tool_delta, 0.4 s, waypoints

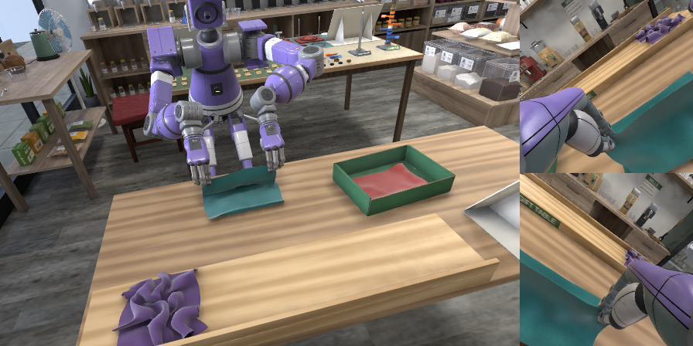R -206 565 795, 3 99 -13, 22 -13 -97, 0, tips 15 39 125, 20 51 126, 5 48 126, -13 47 121. L -5 566 851, 3 99 -13, -22 13 97, 0, tips 14 -40 125, 20 -51 126, 5 -48 126, -13 -47 122. Base. Camera 658, -4 57 82, 100 7 0

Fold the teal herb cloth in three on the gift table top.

R501523515509500500500t503520493i499487495m500494497r500500500 L499478516491500500500t503481493i499514495m500507496r500499500
